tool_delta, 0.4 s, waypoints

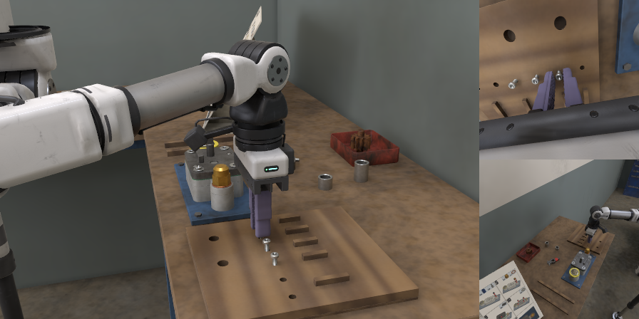R 18 345 637, 0 100 0, -24 0 97, 14. Base. Camera 383, -1 36 93, 100 3 0

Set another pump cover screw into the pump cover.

R500500497500500502486
